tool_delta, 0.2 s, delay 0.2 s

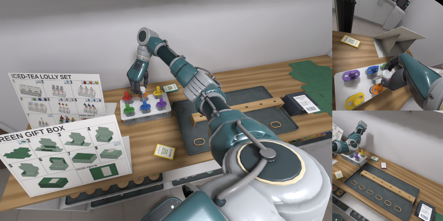R -116 516 494, 0 100 0, -53 -1 -85, 31, tips 15 23 125, 24 68 126, 7 70 125, -10 40 66, -21 39 59. Base. Head -34 54. Camera 1589, 0 82 58, 100 0 0

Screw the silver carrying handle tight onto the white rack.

R500500500500500500479t501513498i499491499m499493498r500500497l500500498 B500500500
